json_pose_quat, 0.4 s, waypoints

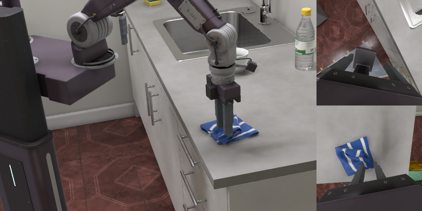R 63 -632 47, 0 -1 -100, -59 -81 1, 32. L 343 -24 128, 0 0 -100, 0 -100 0, 110. Camera -1067 -1239 787, 72 53 -46, 55 -83 -9
{"right": {"position": [0.063, -0.632, 0.047], "rotation": [0.004, 0.951, -0.309, -0.001], "gripper": 0.032}, "left": {"position": [0.343, -0.024, 0.128], "rotation": [0.001, -1.000, 0.000, 0.001], "gripper": 0.110}}

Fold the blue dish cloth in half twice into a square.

{"right": {"position": [0.063, -0.627, 0.058], "rotation": [0.002, 0.997, -0.076, 0.001], "gripper": 0.018}}
